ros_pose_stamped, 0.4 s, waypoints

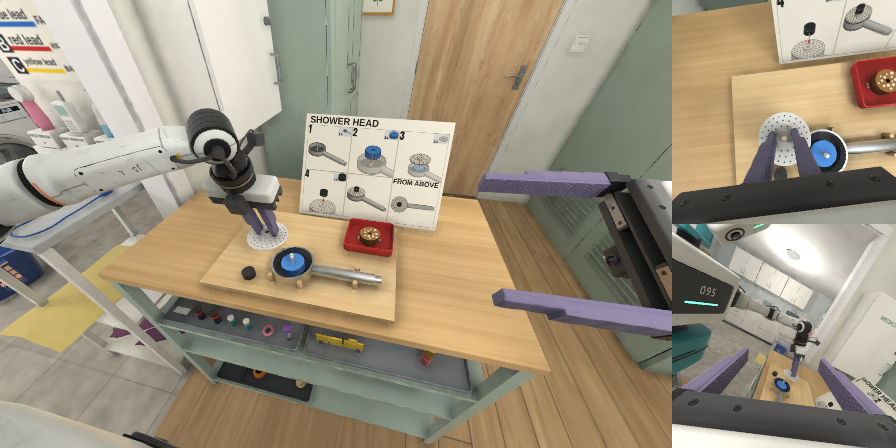R 380 -88 296, -7 100 -7, 94 9 34, 128. L 507 306 93, 30 3 -95, 11 -99 0, 29. Camera 151 25 463, 73 22 -64, 29 -96 0
right_pose: {position: {x: 0.3798, y: -0.0877, z: 0.2956}, orientation: {x: -0.401, y: -0.612, z: -0.544, w: 0.411}}
right_gripper: {position: 0.1280}
left_pose: {position: {x: 0.5066, y: 0.3062, z: 0.0934}, orientation: {x: -0.987, y: -0.054, z: -0.152, w: 0.008}}
left_gripper: {position: 0.0285}

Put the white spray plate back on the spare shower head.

right_pose: {position: {x: 0.3798, y: -0.0878, z: 0.2957}, orientation: {x: -0.401, y: -0.612, z: -0.544, w: 0.411}}
left_pose: {position: {x: 0.4751, y: 0.2362, z: 0.1020}, orientation: {x: -0.989, y: 0.006, z: -0.149, w: -0.001}}
left_gripper: {position: 0.0193}
